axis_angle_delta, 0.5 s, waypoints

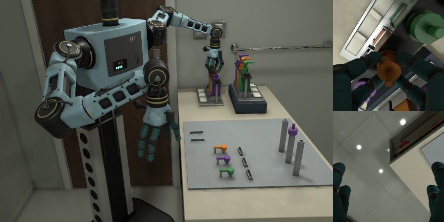R 470 -231 247, 0 0 -100, 0 100 0, 112, tips 19 -66 131, 19 66 131, -19 66 131, -19 -66 131. L 125 683 168, -1 0 -100, 25 97 -1, 18, tips 19 18 130, 19 -17 130, -19 -15 130, -19 16 130. Base. Camera 979 -812 720, -58 70 -43, 78 62 -4

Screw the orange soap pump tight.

right rotation: 0.72 -0.69 0.01 0.1
left position: 0.0 0.0 -0.1; rotation: 0.00 0.00 1.00 53.0; gripper: 1.8; thumb: 0.0 0.0 0.0; index: 0.0 0.0 0.0; middle: 0.0 -0.2 0.0; ring: 0.0 0.1 0.1
base: 0.0 0.0 0.1
